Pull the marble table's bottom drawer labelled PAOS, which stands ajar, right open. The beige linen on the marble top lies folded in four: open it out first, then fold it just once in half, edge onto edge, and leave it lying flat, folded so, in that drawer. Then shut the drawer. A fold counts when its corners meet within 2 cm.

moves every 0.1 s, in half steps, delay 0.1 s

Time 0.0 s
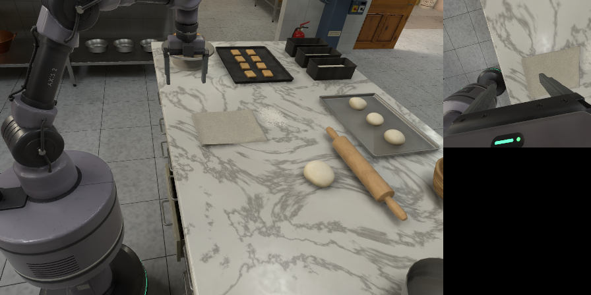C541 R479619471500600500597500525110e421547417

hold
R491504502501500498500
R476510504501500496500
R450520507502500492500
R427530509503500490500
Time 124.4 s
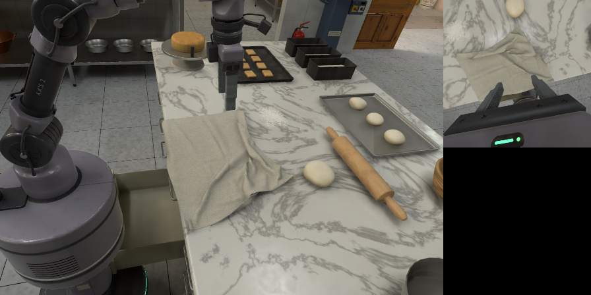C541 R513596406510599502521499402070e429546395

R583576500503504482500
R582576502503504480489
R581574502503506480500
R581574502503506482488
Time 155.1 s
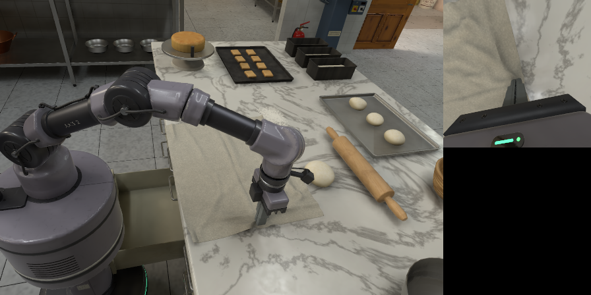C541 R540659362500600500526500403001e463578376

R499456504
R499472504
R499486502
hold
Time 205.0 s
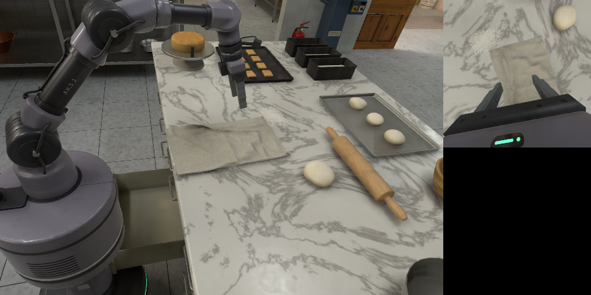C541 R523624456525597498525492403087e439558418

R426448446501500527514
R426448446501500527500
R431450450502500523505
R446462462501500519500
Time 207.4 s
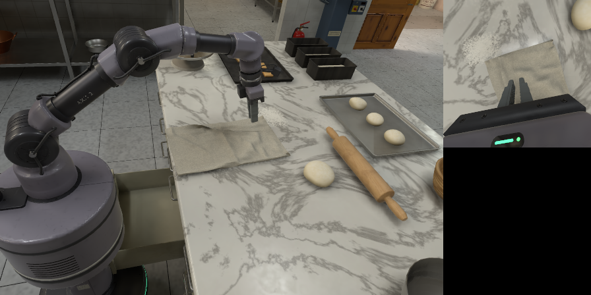C541 R542644458522597509526503403014e454572418

R543566518505500489500
R518564509
R505544504
R504526501501500498511
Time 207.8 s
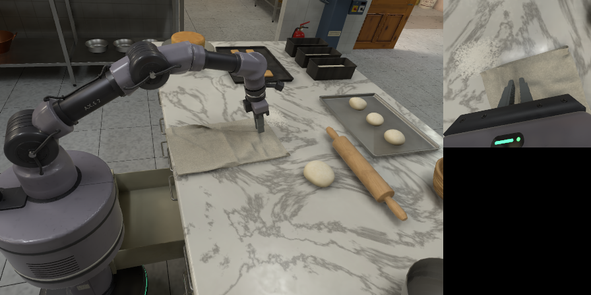C541 R549658462526596511526504403014e459582421

R502510501
hold
hold
R500506500500500500510
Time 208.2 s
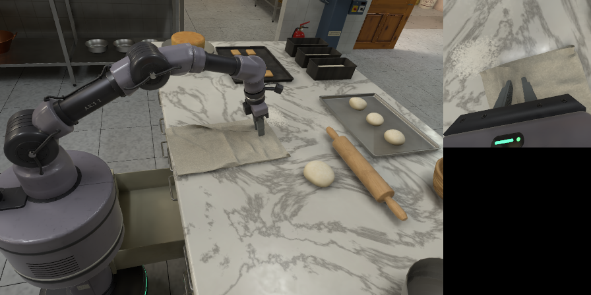C541 R550659462527596511526504403025e460582421

R499506504
R497506510498500499511
R496506513
R496506513498500499511
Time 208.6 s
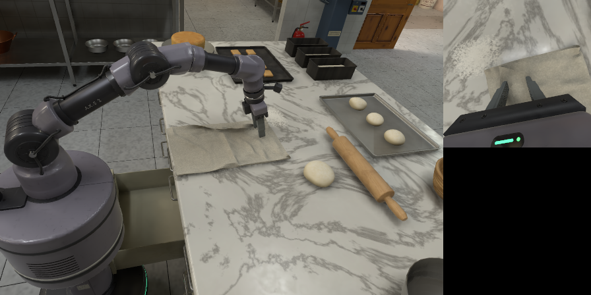C541 R549659463528595510526503403045e459582422

R497506512
R497506512
R498506514
R498506514
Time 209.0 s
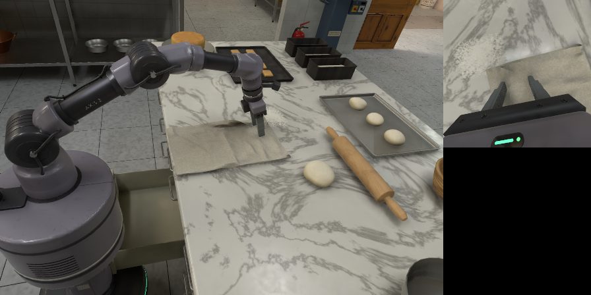C541 R549659465528595509526502403056e459583423

R497506510
R498504508
R497496512
R495486517
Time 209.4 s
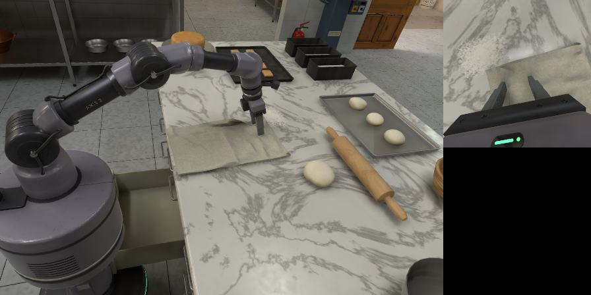C541 R548659467528595509526502403056e459584424

R492468521
R490452520499500502503
R481440516499500504500
R469432506498500506519
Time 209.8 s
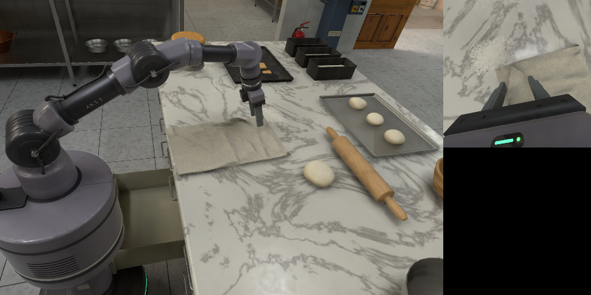C541 R546651471527596509526502403056e458584426

R448432486497500512500
R433440465493500519522
R425444454492500523500
R424446452494500523514
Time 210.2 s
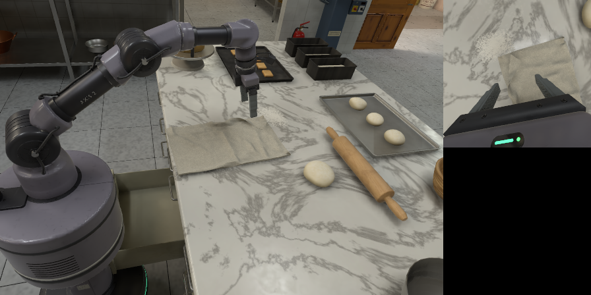C541 R535637467519598506526501403090e453575425

R424446452494500523500
R429450455492500523505
R447464467493500519500
R467478478494500513500
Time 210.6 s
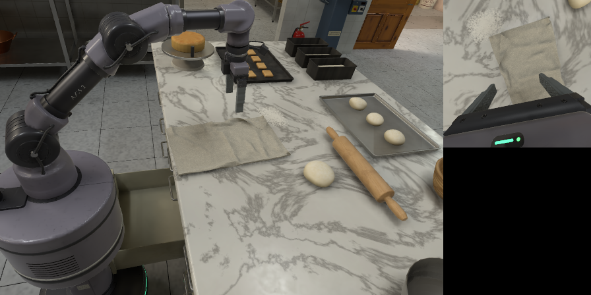C541 R520625458505600502526501403110e447565419

R482490489
hold
hold
hold
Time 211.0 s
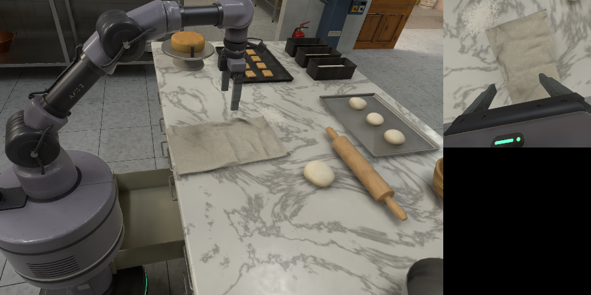C541 R517623456501600501526500403110e446564418

R498500499499500502500
hold
hold
R512510501501502496493
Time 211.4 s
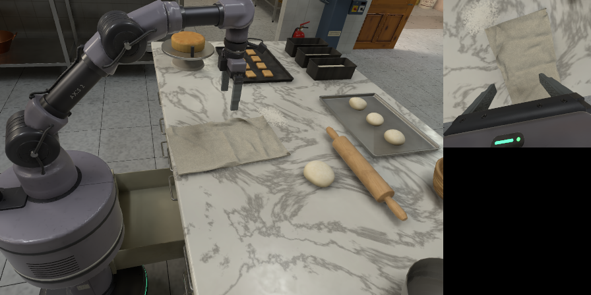C541 R516623456500600500526500403110e446564419

R528520506502506492472
R550534514504510485500
R569544519504514478460
R579552522505516474460
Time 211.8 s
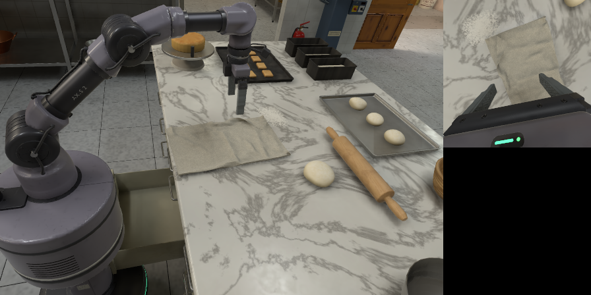C541 R524629458508600502520500402102e448566419

R585556524507516473460
R585554522508516471466
R585554522506516471460
R583556523506516471460
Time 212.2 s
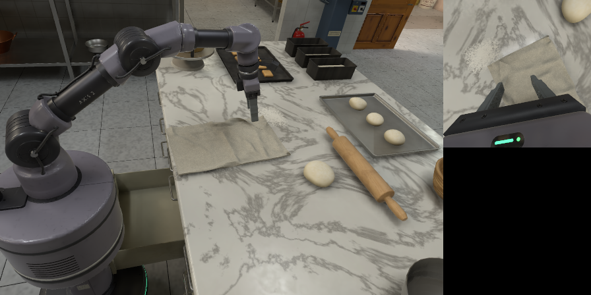C541 R542641462526596503508501400062e453574422

R575558521507514473463
R550560514505510481500
R523560506
R507544504
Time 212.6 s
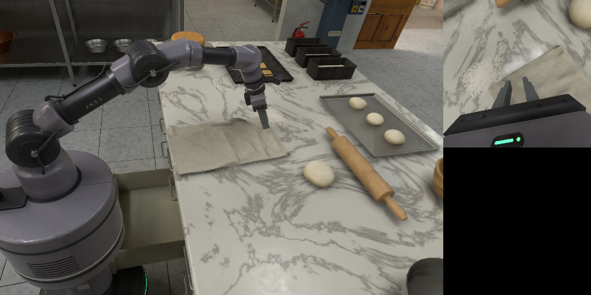C541 R555654466540592503499504400027e458583426

R501526502501500496510
R500510500
hold
hold
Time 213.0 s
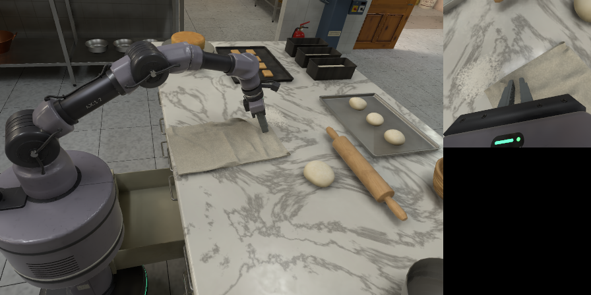C541 R555658466542591504499504400021e458584426

R499506502500500500512
R500506506
R501506511498500501512
R500506515
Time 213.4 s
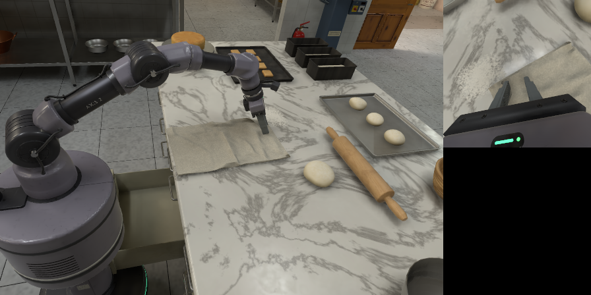C541 R555658467542591503499504400047e458584426

R500506515498500501511
R500506515
R500506515
R500506515
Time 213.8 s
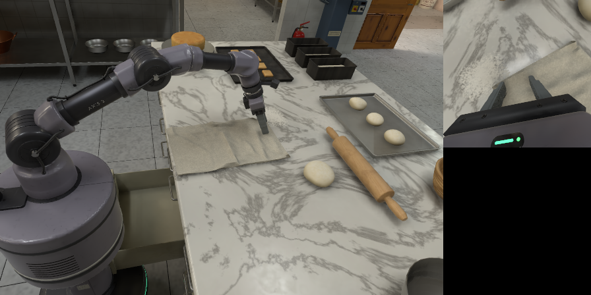C541 R555658469541591502499502400060e459588429

R500506515500500500500
R501506511
R502504509
R500496515
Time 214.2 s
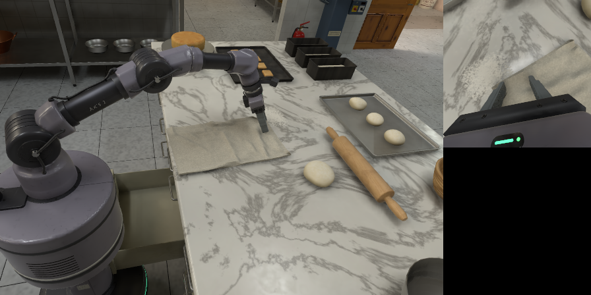C541 R555658472541591501499502400060e459590430

R499488525501498498500
R495486542501494490500
R490488557499490481500
R484484566498490477500
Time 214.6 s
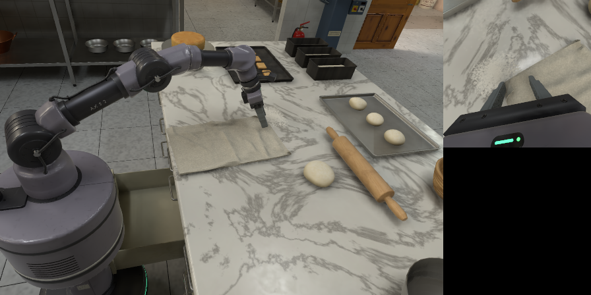C541 R554656479546589503502502400060e458591433

R479474561500490479500
R470450533501492490500
R462432502499496504510
R450432470497496518500
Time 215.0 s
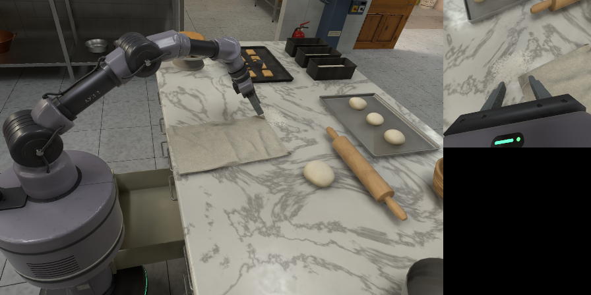C541 R550650488555583505508501400060e450582436

R440442446496492528522
R434450430495490534500
R430456424494490538516
R428460422493490540500
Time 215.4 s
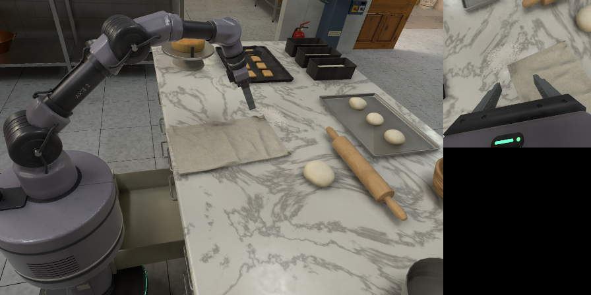C541 R536636476538592505515500401092e445569429

R427460420491490539511
R428460422491490539500
R433462427494490538504
R449470444494492529500
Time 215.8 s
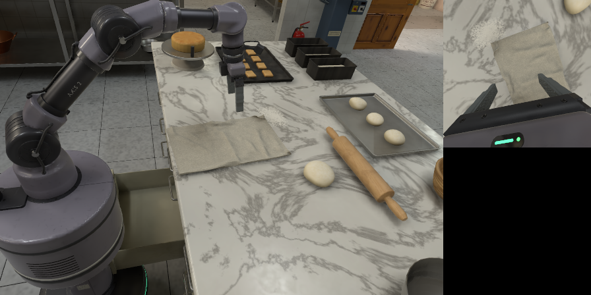C541 R521627460513599503523500403110e443562420

R465480463494496521500
R480492482
R494500492498500506500
hold
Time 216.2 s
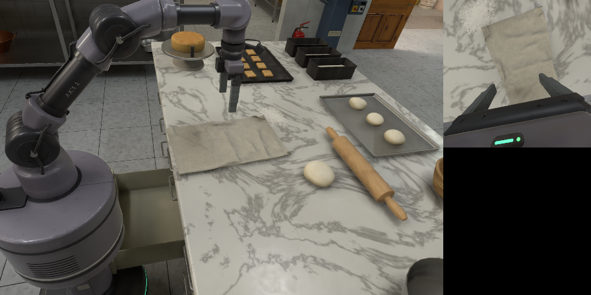C541 R515623453501600501525500403110e443560416

hold
hold
R511508505503494497460
R527518514507486490460
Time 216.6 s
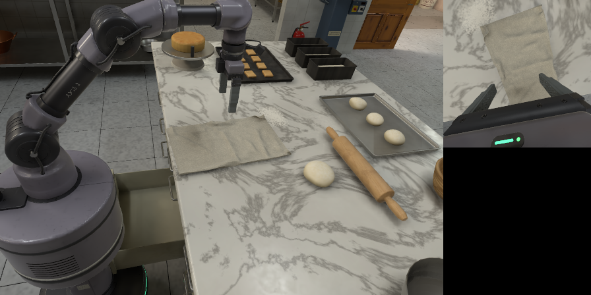C541 R515624453501600501526500403110e444561416

R551534525512478480460
R569546536518470474500
R580554541521464469460
R584554542522462465460
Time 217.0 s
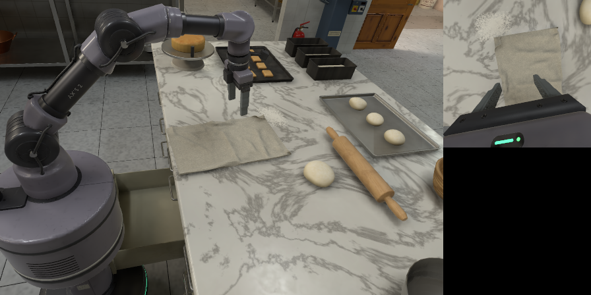C541 R525631458511599509541504409083e446562416

R583552544522462465460
R583554544522464465460
R578556540522466467460
R565558537518472472460
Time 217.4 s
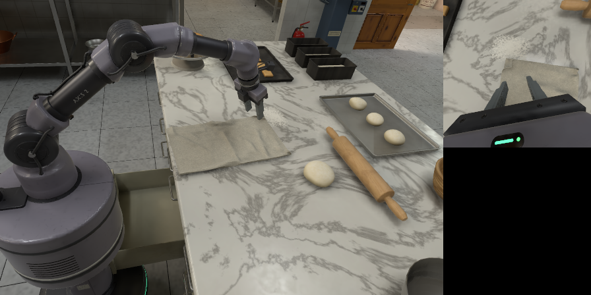C541 R542643468528591529566504425049e451568416

R543560531512484480470
R527558524507494490500
R515538527
R513516535
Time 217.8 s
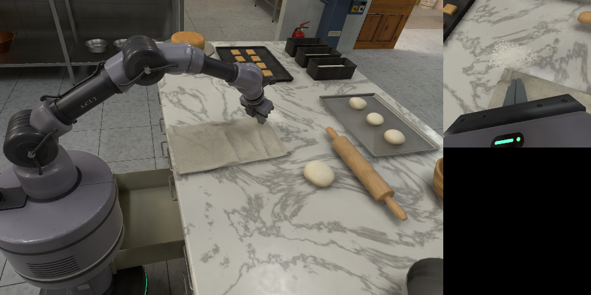C541 R552656474534585541576500435000e458577417

R513504537
R513502537
R513502537
R513500537
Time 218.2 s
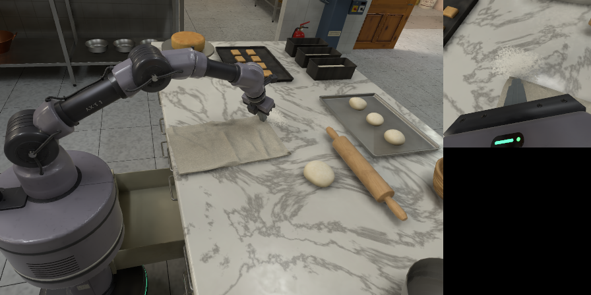C541 R555658483535584542576500435000e460584421

R510504530
R509508521
R505506512
R503504505
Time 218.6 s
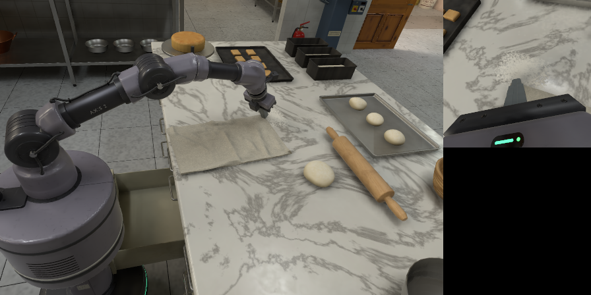C541 R557658489535584542576500435000e462591425

R499492502
R496476499
R488454492498502501500
R476442481496506505510
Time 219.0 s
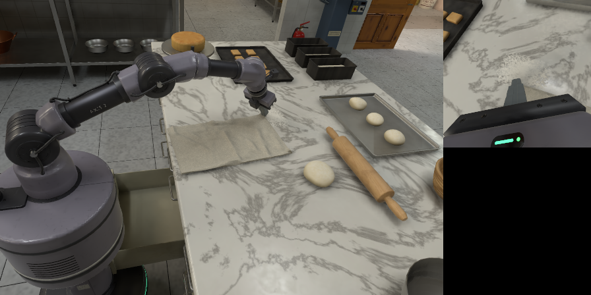C541 R556655489535584542576500435000e462590425

R458444464492516514509
R440450446488524522515
R432454438485528525500
R429456435482528526522
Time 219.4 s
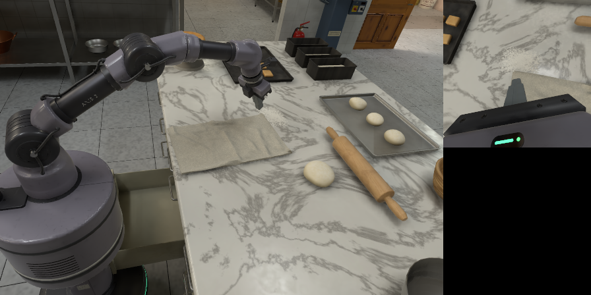C541 R547643480531589532567504425000e456577422

R427456434482528526500
R427456434482528526511
R427456434482528528500
R427456434482528528506
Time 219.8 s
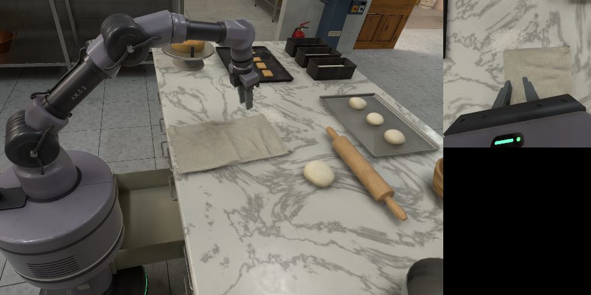C541 R531633466520597516548505413030e448566419

R428456437482528526500
R433460442485526525500
R448470456488520522500
R467482470489512516500
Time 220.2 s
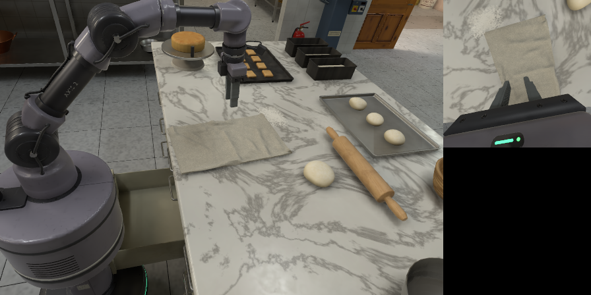C541 R517624453505600504530502405036e443559415

R483492485493506509500
R493498494497502503503
hold
R498500499499500502500
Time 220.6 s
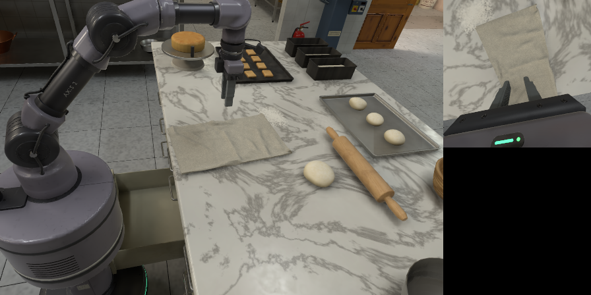C541 R514622450501600501526500403036e442559415

R500502500
hold
hold
hold
R493500496500492500500
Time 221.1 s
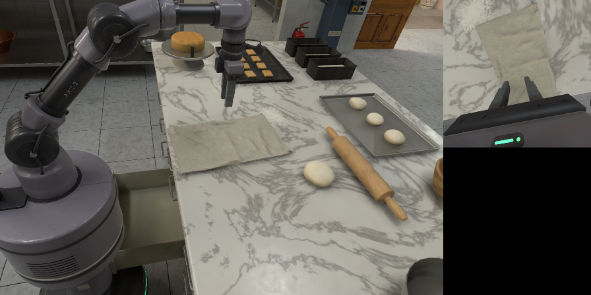C541 R514622450500600501526500403039e443559415

R486502490500480500500
R474504482500464500500
R461508475500446500500
R449510467500432500500
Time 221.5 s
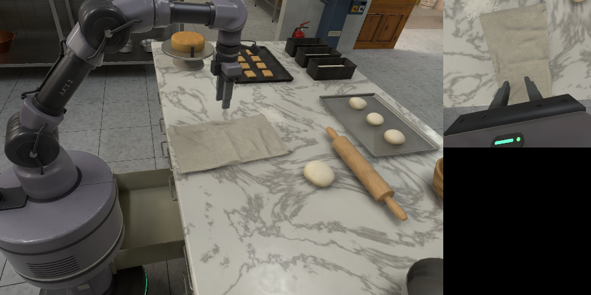C541 R510623447500600501545500411039e439556413

R442512463498422499500
R438512462498416499500
R438510462498416501500
R438510460498416501500
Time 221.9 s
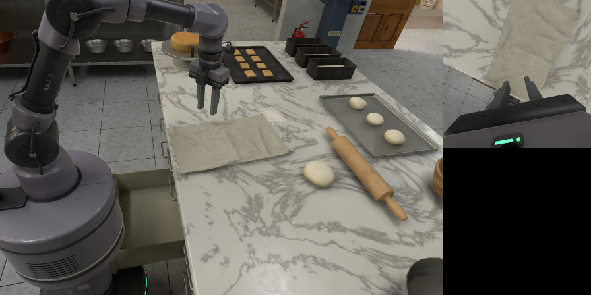C541 R497626439501600501588499452039e427547406

R440512463498418501500
R445510466498428501500
R456508471499438502500
R470506479499456502500
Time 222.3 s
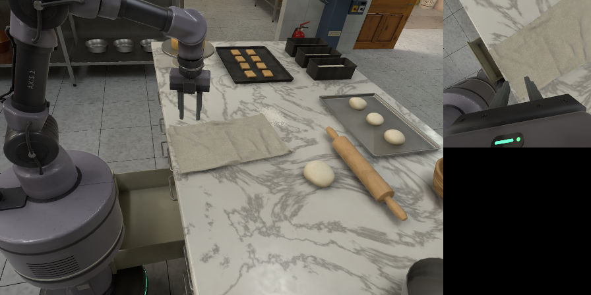C541 R486628432501600501600499502039e415541400

R480504488498474501500
R491502495498488501500
hold
hold
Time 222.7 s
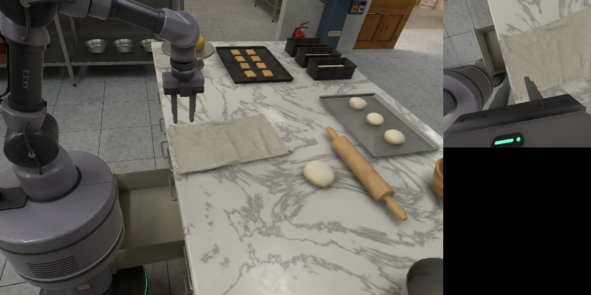C541 R481629429500600500597500526039e411540398

hold
R499514502500500500500
R499530504500498500500
R498554508500494500500
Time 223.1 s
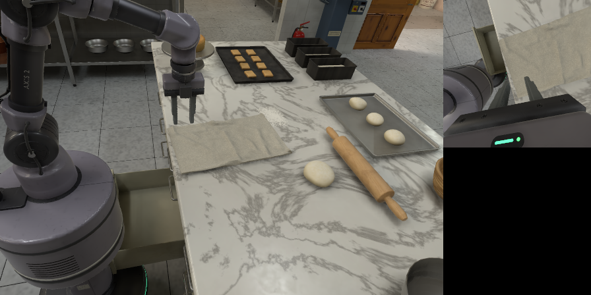C541 R481631429500600500597500526039e411540398

R495574511500492500500
R495586511501492498500
R497588510501492498500
R498578506
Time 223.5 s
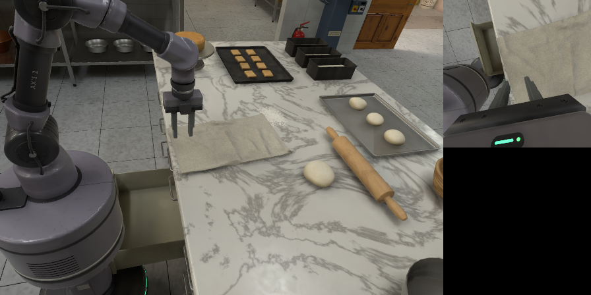C541 R480648431500600500595500532039e416542401

R499566504502498499500
R499544502
R500522500
R500508500500500500497
